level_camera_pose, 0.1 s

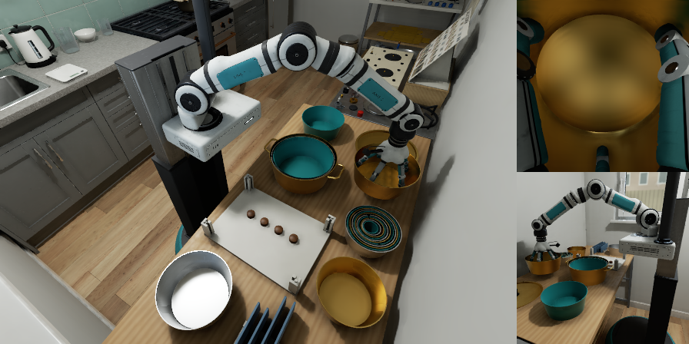R 446 740 664, 0 100 1, 73 0 69, 158, tips 0 -96 140, 87 -28 147, 53 73 147, -54 73 148, -88 -29 147. Base. Camera 835, -2 74 67, 100 3 0
R612685416500600501573500569158t500500500i500500500m500500500r500500500l500500500 B500500500

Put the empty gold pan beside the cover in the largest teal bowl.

R611675416500600501573500569158t500477486i534489473m521531473r478529473l469489474
